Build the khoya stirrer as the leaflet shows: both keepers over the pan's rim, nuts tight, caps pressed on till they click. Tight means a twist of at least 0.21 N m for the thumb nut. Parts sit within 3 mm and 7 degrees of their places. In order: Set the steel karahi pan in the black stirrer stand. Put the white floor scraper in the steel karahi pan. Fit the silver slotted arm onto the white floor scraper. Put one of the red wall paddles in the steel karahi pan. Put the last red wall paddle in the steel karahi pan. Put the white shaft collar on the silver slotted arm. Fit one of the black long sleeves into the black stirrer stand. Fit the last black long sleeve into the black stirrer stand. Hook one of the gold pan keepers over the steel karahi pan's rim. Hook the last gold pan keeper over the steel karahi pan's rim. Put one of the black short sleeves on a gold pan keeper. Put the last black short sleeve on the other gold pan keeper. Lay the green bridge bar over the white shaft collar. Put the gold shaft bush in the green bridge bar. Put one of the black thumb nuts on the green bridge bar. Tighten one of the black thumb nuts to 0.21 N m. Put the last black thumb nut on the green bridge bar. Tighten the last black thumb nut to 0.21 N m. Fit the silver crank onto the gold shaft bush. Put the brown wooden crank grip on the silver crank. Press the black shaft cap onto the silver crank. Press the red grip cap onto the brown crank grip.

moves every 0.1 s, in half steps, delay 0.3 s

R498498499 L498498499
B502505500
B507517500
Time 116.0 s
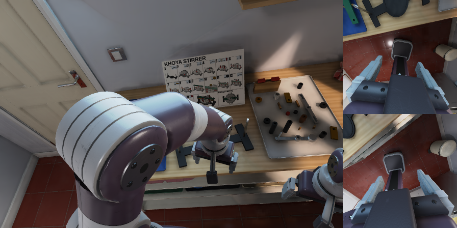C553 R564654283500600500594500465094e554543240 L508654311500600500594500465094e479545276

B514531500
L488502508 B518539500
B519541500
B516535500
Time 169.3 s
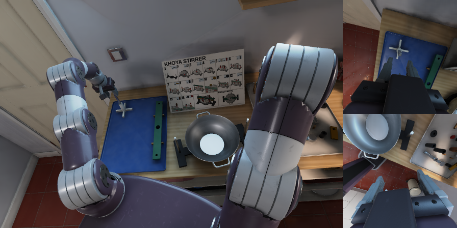C553 R555670345500600500581500559093e536559304 L386692433499597525600500506040e403594363

L501538508
L501530508
L501520506
L500512503
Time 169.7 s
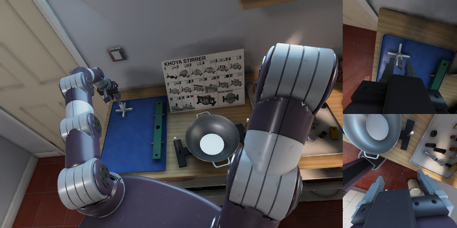C553 R555670345500600500581500559093e536559304 L386703437499597525600500504031e403608366

L503504500
L501498498503500500503
hold
L502496497500500500496
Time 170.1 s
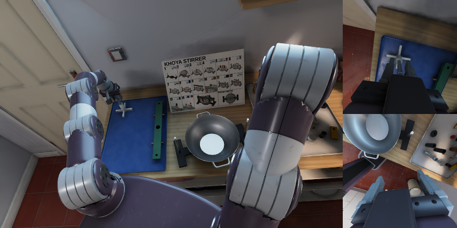C553 R555670345500600500581500559093e536559304 L385707439499597525600500504031e403615367

hold
L501498498
L500498497
hold
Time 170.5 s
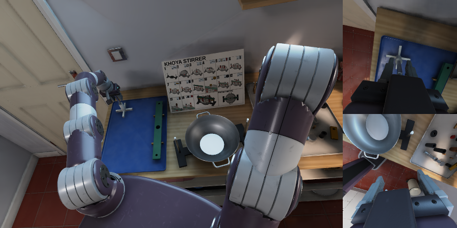C553 R555670345500600500581500559093e536559304 L386707439499597526600500504030e403615367

hold
L501496496500500500470
hold
hold
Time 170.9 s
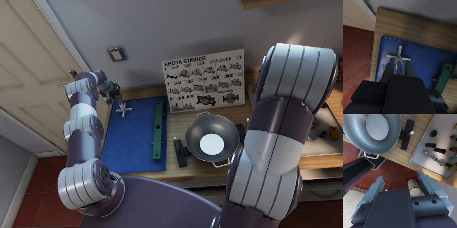C553 R555670345500600500581500559093e536559304 L385707439499597526600500504031e403616367

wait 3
L502494497
L502488497
L502480497
L501472496
L505464491
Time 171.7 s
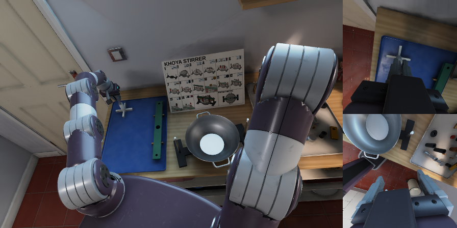C553 R555670345500600500581500559093e536559304 L385707439499597525600500504013e403616367

L510456487
L519450479
L527446470
L535440459
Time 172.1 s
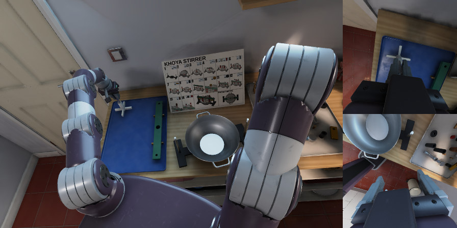C553 R555670345500600500581500559093e536559304 L386702439499597526600500504013e403610366

L540434453
L542432451
L544436451
L549444452498498499500
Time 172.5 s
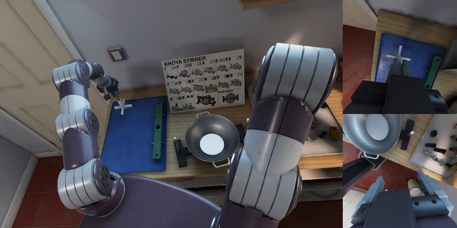C553 R555670345500600500581500559093e536559304 L391692433499596526600500504013e406594364

L555458454
L565472457498498499500
L574484462500496500500
L581492462500496500500
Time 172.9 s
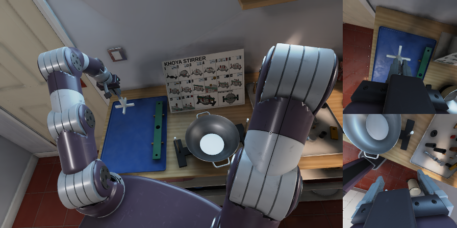C553 R555670345500600500581500559093e536559304 L400679424499596526600500505013e411577357

L585494461498496499500
L586494459498496499500
L585496458498496499500
L584496459500496500500
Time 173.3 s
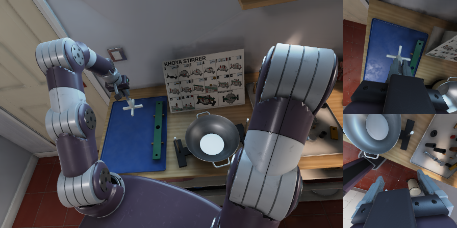C553 R555670345500600500581500559093e536559304 L415675415498596527600500507013e420569352

L582496458500496500500
R500498497 L582498458498496499500
L582498461498496499500
L581498462500496500500
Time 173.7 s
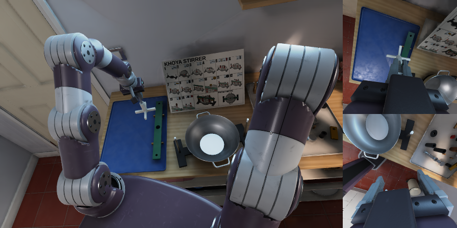C553 R555670345500600500581500559093e536559304 L433674407497596526599500511013e431565348

L581496462500496500500
L581496460498496499500
L581496457498494499500
L581496457
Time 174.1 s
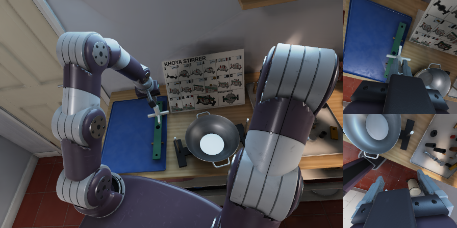C553 R555670345500600500581500559093e536559304 L451674399496597526599500514013e441563344

L581498460501496498500
L579500458
L578500457
L577500454
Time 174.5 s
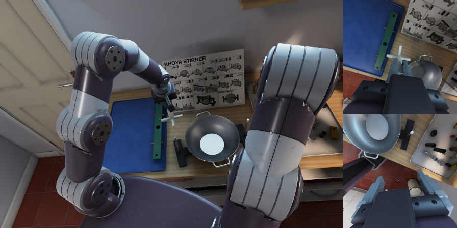C553 R555670345500600500581500559093e536559304 L469674391495597525598501518013e452562339

L579500456
L580500454
L579502456
L572506458
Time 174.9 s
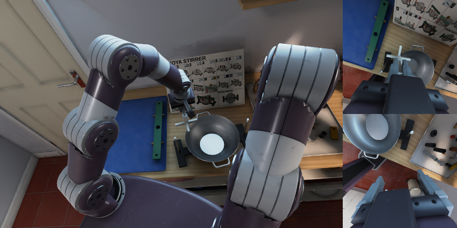C553 R555670345500600500581500559093e536559304 L486674382495596526598500519013e462563334

L564510462498500499500
L549520470
L533532481
L517544488
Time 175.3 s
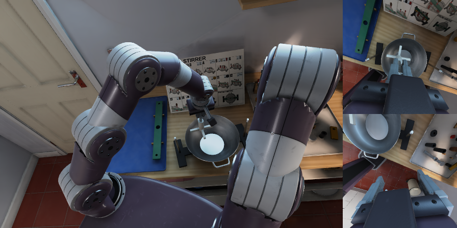C553 R555670345500600500581500559093e536559304 L503675373495596526598500519013e471567329

L507552495
L500558497
L498560499
L498554499
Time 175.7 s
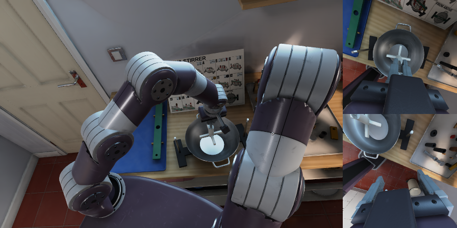C553 R555670345500600500581500559093e536559304 L511682369495597525598500519013e478573328

L498544499
L496532499
L497518500
L496508499
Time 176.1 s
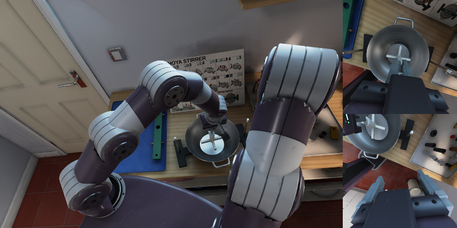C553 R555670345500600500581500559093e536559304 L512695369495597525598500519013e482582331

hold
hold
hold
hold
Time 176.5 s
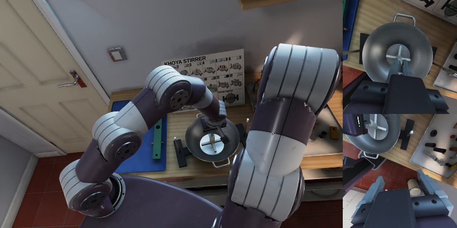C553 R555670345500600500581500559093e536559304 L512700369495597525598500519013e484586332

hold
L496498499
L494498501
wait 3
L497498498
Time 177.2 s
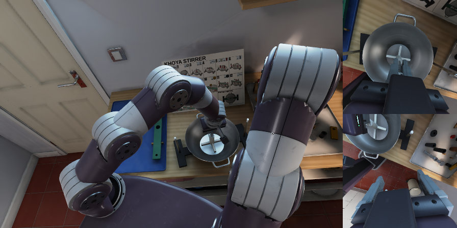C553 R555670345500600500581500559093e536559304 L511700369495597525598500519013e484586332

L497500498
L498502499
L497506500
L497508500
L496508499
L496506499
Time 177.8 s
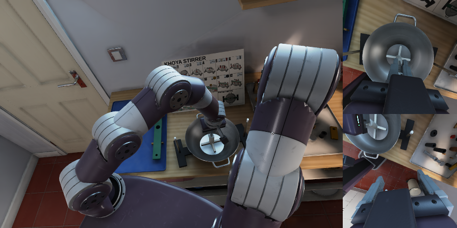C553 R555670345500600500581500559093e536559304 L511701369495597525598500519013e484586332

L497504500
L498502499
L497502498
hold
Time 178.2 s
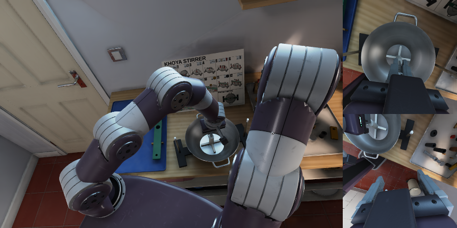C553 R555670345500600500581500559093e536559304 L511703369495597525598500519013e484588333

L498500499
hold
hold
hold
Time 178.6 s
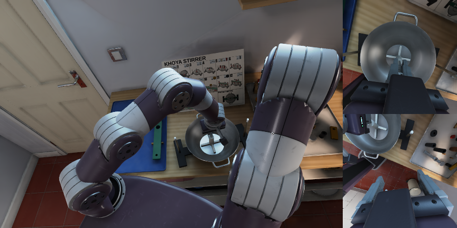C553 R555670345500600500581500559093e536559304 L511704369495597525598500519013e484589333

hold
L497500500500500500515
L497500500500500500503
L498498499500500500506
L498492496
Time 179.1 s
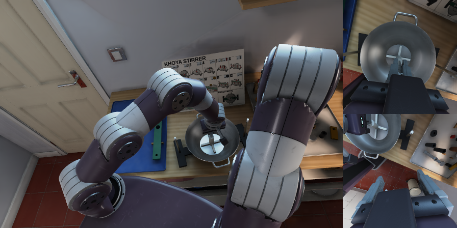C553 R555670345500600500581500559093e536559304 L511704369495597525598500519013e484589333

L498484493500500500507
L497472490
L497462488500500500505
L495454483503502500500
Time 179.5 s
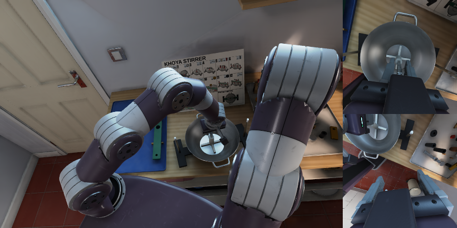C553 R555671345500600500581500559093e536559304 L511703369495597525598500519038e484589333

L492446475503504500506
L481438467502506501500
L470436461502506501507
L462438454504508501500
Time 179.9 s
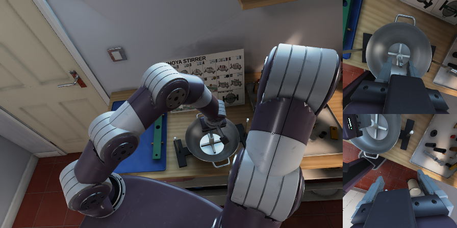C553 R555671345500600500581500559093e536559304 L511695366496596526598500518049e483582330

L457436451506512502508
L457436448506512502500
L458438446504510501505
L462446452503510502500
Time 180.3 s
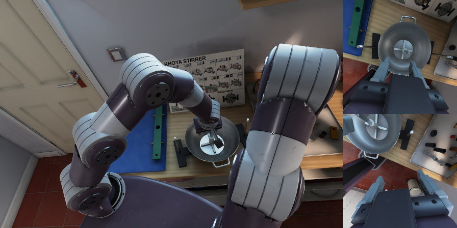C553 R555670345500600500581500559093e536559304 L505681358497596529599499512064e477569322

L468452459503508502500
L475466470502506501500
L482478481
L490490490
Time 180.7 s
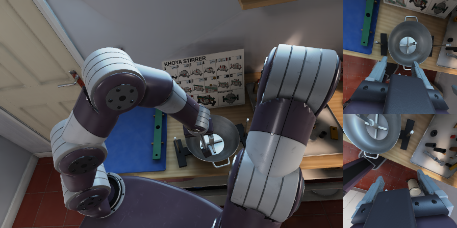C553 R555670345500600500581500559093e536560305 L497669347499594533600500504068e467556312

L495498496502500501505
hold
hold
L497498498500500500497
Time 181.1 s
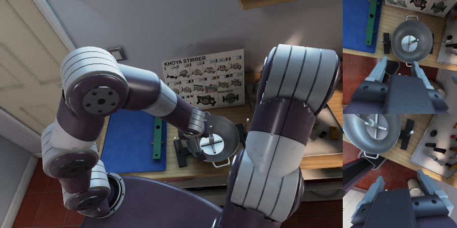C553 R555670345500600500581500559093e536560305 L495665344500594534600500502068e462552308

hold
L498498499
hold
hold
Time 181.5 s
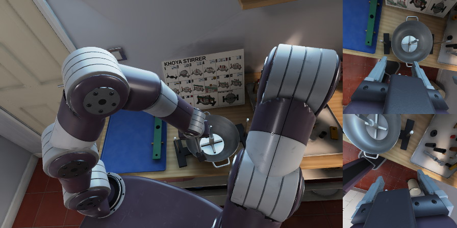C553 R555670345500600500581500559093e536560305 L495665344499594535600500502070e462552308

hold
B499498503
B498495509
B496491516
B495487522
B493484529
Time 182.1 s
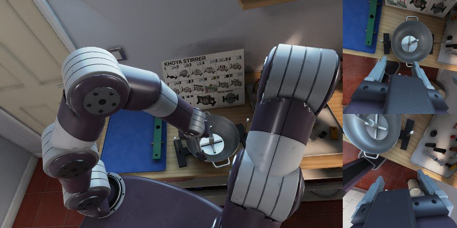C553 R555670345500600500581500559093e536560305 L495665344499594535600500502070e462552307

B492480535
B491477541
B490473547
B488470553
